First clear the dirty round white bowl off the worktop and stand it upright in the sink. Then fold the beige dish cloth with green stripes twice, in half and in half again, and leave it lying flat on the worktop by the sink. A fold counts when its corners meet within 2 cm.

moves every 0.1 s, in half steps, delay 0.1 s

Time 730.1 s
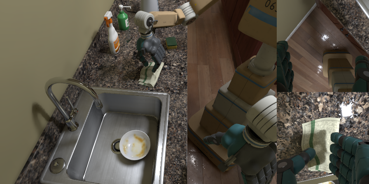C551 R504678451510599497592490463034t500469680i543528683m514528683r486528683l457528683e561634506 L563654299500600500442500581156t500597680i543407683m514407683r486407683l457407683e633614337

R522508544500514497500t500503500i500498500m500498500r500498500l500498500
R519510545499516499500t500500501i500500501m500500501r500500501l500500501
R516510542499514499500t500504500i500496500m500496500r500496500l500496500
R514510538499512499500t500504499i500498499m500498499r500498499l500498499
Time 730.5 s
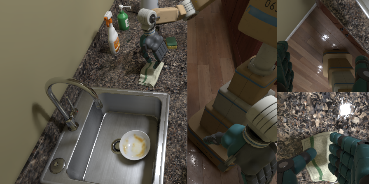C551 R508680460510599495588489454030t500470680i543527684m514527684r486527684l457527684e564634515 L563654299500600500442500581156t500597680i543407683m514407683r486407683l457407683e633614337

R513508531500510497500t500501500i500499500m500499500r500499500l500499500
R512504522501508499500t500501500i500499500m500499500r500499500l500499500
R510500512t500506499i500497500m500497500r500497500l500497500
Rt500502500i500497500m500497500r500497500l500497500
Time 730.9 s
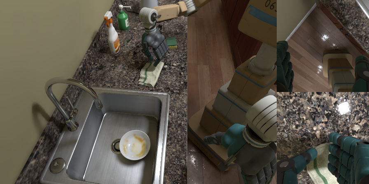C551 R510683467511599494584487447027t500472680i543525683m514525683r486525683l457525683e566632523 L563654300500600500442500581156t500597680i543407683m514407683r486407683l457407683e633614336

Rt500504499
Rt500499500i500500501m500500501r500500501l500500501
Rt500500501
R503496506497500497500
R505496510494500492500
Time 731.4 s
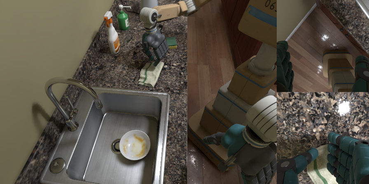C551 R510683467511599494584488447022t500475680i543523684m514523684r486523684l457523684e567632523 L563654299500600500442500581156t500597680i543407683m514407683r486407683l457407683e633614336

R505498513492500488500i500499499m500499499r500499499l500499499
R505498513492500488500
R505498513492500488500
R506500508491500486500
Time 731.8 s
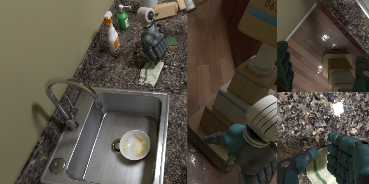C551 R511683470520597488582477448021t500475681i543522683m514522683r486522683l457522683e565629526 L563654300500600500442500581156t500597680i543407683m514407683r486407683l457407683e633614337

R506502505491500486500t500501499
R503504506490500488500
R502504504491502489500t500501500
R503506503
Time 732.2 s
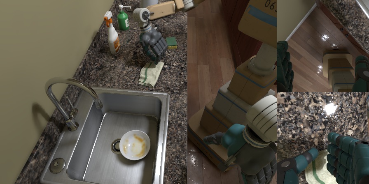C551 R511684471529594482580466450021t500475680i543522683m514522683r486522683l457522683e563627526 L563654299500600500442500581156t500597680i543407683m514407683r486407683l457407683e633614336

R504506501
R506506500
R504506501
R501508501
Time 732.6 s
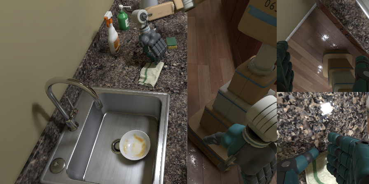C551 R511687471531593480578463450020t500475680i543522683m514522683r486522683l457522683e564628526 L563654299500600500442500581156t500597680i543407683m514407683r486407683l457407683e633614336

R503496500
hold
hold
hold
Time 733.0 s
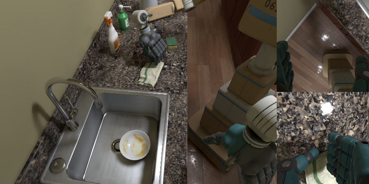C551 R511687471531593480578463450019t500477680i543522683m514522683r486522683l457522683e563628526 L563654299500600500442500581156t500597680i543407683m514407683r486407683l457407683e633614336

hold
hold
R501492501
R500488500
R501488496
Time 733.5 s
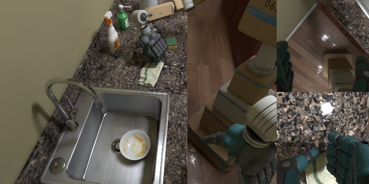C551 R511686471531593480578463450020t500476680i543522683m514522683r486522683l457522683e563628526 L563654299500600500442500581156t500597680i543407683m514407683r486407683l457407683e633614336

R501490493
R501494490
R500496489
R500496489
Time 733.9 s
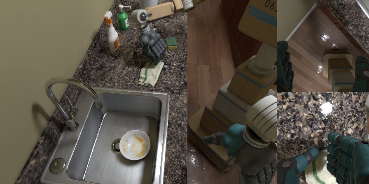C551 R511685470531593480578463450020t500476680i543522683m514522683r486522683l457522683e563628525 L563654299500600500442500581156t500597680i543407683m514407683r486407683l457407683e633614336

R500494489
R501494487
R501496487
R500496489
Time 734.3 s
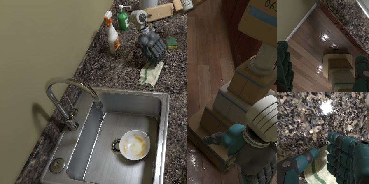C551 R510685467531593480578463450020t500476680i543522683m514522683r486522683l457522683e562628522 L563654299500600500442500581156t500597680i543407683m514407683r486407683l457407683e633614336

R498496490
R498496490
R501498493
R503496497
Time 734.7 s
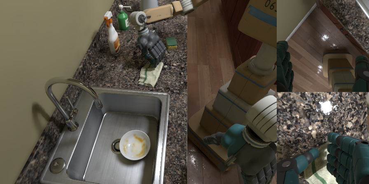C551 R509685465531593480578463450020t500476680i543522683m514522683r486522683l457522683e561629519 L563654299500600500442500581156t500597680i543407683m514407683r486407683l457407683e633614336

hold
hold
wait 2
R503496497
R501498496
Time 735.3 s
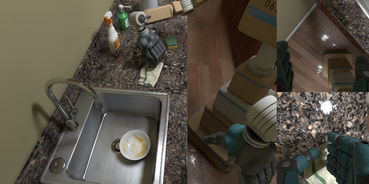C551 R509685464531593480578463450020t500476680i543522683m514522683r486522683l457522683e561629519 L563654299500600500442500581156t500597680i543407683m514407683r486407683l457407683e633614336

R501498496503500506500
R503500497507500510500
R504500498509500514500
R503500497511500515500
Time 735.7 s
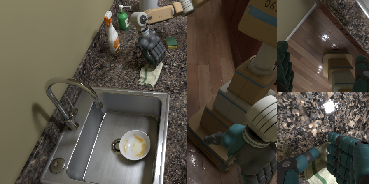C551 R509686464527595484580469449020t500476680i543522683m514522683r486522683l457522683e561630519 L563654299500600500442500581156t500597680i543407683m514407683r486407683l457407683e633614336

R503500497509500517500
R503500497509500517500
R503500500509500514500
R503500500508500512500
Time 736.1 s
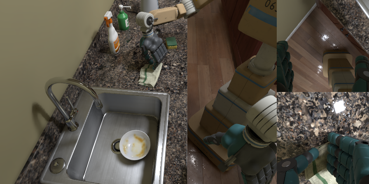C551 R508687463515598491583482447020t500476680i543522683m514522683r486522683l457522683e565633519 L563654299500600500442500581156t500597680i543407683m514407683r486407683l457407683e633614336

R504502498506500508500t500499500
R504502498503500506500
R504502498
R506504500
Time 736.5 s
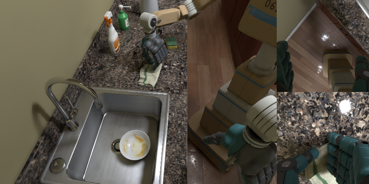C551 R508688463509599494584489446019t500476680i543522683m514522683r486522683l457522683e567635518 L563654299500600500442500581156t500597680i543407683m514407683r486407683l457407683e633614337

R503496500500500500500t500498500
hold
hold
hold
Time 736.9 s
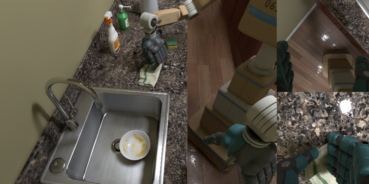C551 R508688463509599494584489446020t500476680i543522683m514522683r486522683l457522683e567636517 L563654299500600500442500581156t500597680i543407683m514407683r486407683l457407683e632614337

hold
Rt500498501
hold
R503498500t500501500
R504500501501500501500t500504499i500499500m500499500r500499500l500499500
R504502501
hold
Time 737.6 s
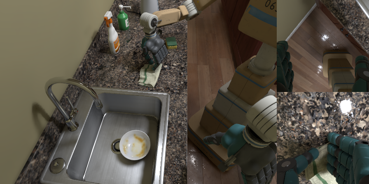C551 R508688463509599495584490446019t500477680i543521683m514521683r486521683l457521683e568636517 L563654299500600500442500581156t500597680i543407683m514407683r486407683l457407683e633614337

R504500498t500501500
R507500498501498501500t500499500
R507500498t500495501i500503500m500503500r500503500l500503500
R507500498t500496501i500501500m500501500r500501500l500501500
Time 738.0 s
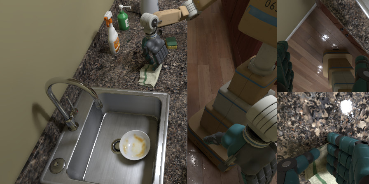C551 R509688463508600496584491447017t500478679i543521683m514521683r486521683l457521683e568636517 L563654299500600500442500581156t500597680i543407683m514407683r486407683l457407683e633614337

R508500497501500501500t500492501i500505500m500506500r500506500l500506500
R508502497t500494502i500501501m500503501r500503501l500503501
Rt500489502i500505501m500508501r500508501l500508501
R506502500501498501500t500492502i500501501m500504501r500504501l500504501
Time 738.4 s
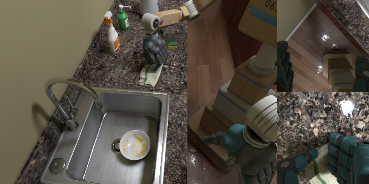C551 R510688463507600496584492447024t500475680i543524683m514524683r486524683l457524683e569637517 L563654299500600500442500581156t500597680i543407683m514407683r486407683l457407683e633614337

R507502498t500487501i500505500m500509500r500509500l500509500
R507502498t500491501i500499500m500505500r500505500l500505500
R507500498t500486501i500504500m500509500r500509500l500509500
R506500500500498500500t500489501i500500501m500506500r500506500l500506500
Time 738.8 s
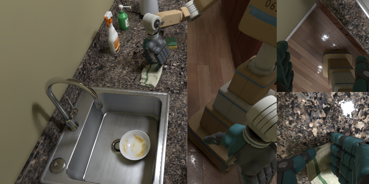C551 R510688462507600497585493448036t500468680i543530683m514530683r486530683l457530683e569638516 L563654299500600500442500581156t500597680i543407683m514407683r486407683l457407683e632614337

R506502500t500486500i500503500m500509500r500509500l500509500
R508502500m500504500
R507502501500500500500i500499500m500501500
R504500501t500501500m500498500r500499500l500499500
